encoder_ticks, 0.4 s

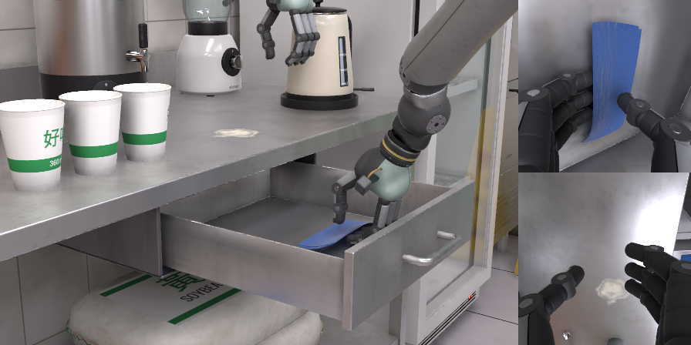R joints -48 133 41 103 -69 16 3, 543 -370 958, 8 -8 -99, -70 70 -11, 44, tips 0 -32 145, 23 30 146, 0 30 147, -23 30 146. L joints 82 18 -122 105 -30 -32 -62, 489 -39 708, 35 -35 -87, 61 -61 50, 26, tips 0 23 145, 23 -19 146, 0 -20 146, -23 -19 146. Torso joints 678. Camera 802 1039 1090, -14 -96 -25, -99 15 0
1504,3556,2516,3219,1259,2232,2077,44,0,-32,145,23,30,146,0,30,147,-23,30,146,2986,2253,655,3237,1703,1681,1342,26,0,23,145,23,-19,146,0,-20,146,-23,-19,146,678

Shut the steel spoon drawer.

1504,3556,2516,3219,1259,2232,2077,44,0,-32,145,23,30,147,0,30,147,-23,30,146,2998,2276,655,3278,1694,1667,1350,37,0,28,145,23,-26,146,0,-26,147,-23,-26,146,678
